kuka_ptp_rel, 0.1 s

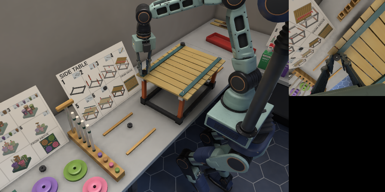R joints 12 22 52 94 -18 74 74, 439 226 228, 0 0 -100, -50 -87 1, 25. Torso joints 275. Base. Camera -172 908 880, 49 -55 -67, -75 -67 0

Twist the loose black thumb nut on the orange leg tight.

PTP_REL {A1 -1.66, A2 -0.49, A3 -2.38, A4 -0.18, A5 1.11, A6 -0.06, A7 8.87}
GRIP(0.0)
